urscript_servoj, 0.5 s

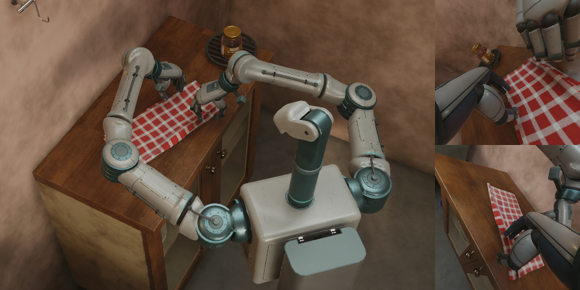R joints 92 22 104 92 -62 -82 20, 496 106 961, -3 -3 -100, 28 96 -3, 40, tips 15 20 122, 21 75 123, 4 76 123, -12 76 119, -27 77 107. L joints 110 47 73 72 -29 -76 -25, 630 187 951, 0 0 -100, -43 90 0, 41, tips 15 -20 122, 21 -75 123, 4 -75 123, -13 -75 119, -28 -77 107. Torso joints 704. Camera -656 421 2358, 59 -18 -79, -27 -96 1
servoj([1.5996, 0.3878, 1.8091, 1.6063, -1.0748, -1.4306, 0.3576]) # right
rq_move(145) # right
set_thumb([0.015, 0.020, 0.122]) # right
set_index([0.021, 0.075, 0.123]) # right
set_middle([0.004, 0.076, 0.123]) # right
set_ring([-0.012, 0.076, 0.119]) # right
set_little([-0.027, 0.077, 0.107]) # right
servoj([1.9152, 0.8149, 1.2790, 1.2625, -0.5122, -1.3277, -0.4332]) # left
rq_move(144) # left
set_thumb([0.015, -0.020, 0.122]) # left
set_index([0.021, -0.075, 0.123]) # left
set_middle([0.004, -0.075, 0.123]) # left
set_ring([-0.013, -0.075, 0.119]) # left
set_little([-0.028, -0.077, 0.107]) # left
set_torso([0.704])

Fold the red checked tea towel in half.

servoj([1.5417, 0.1890, 1.8800, 1.3641, -0.9356, -1.5422, 0.0075]) # right
rq_move(146) # right
set_middle([0.004, 0.075, 0.123]) # right
servoj([1.9147, 0.8960, 1.2878, 1.2884, -0.5035, -1.3715, -0.4608]) # left
rq_move(143) # left
set_ring([-0.013, -0.076, 0.119]) # left
set_little([-0.027, -0.077, 0.107]) # left
set_torso([0.707])
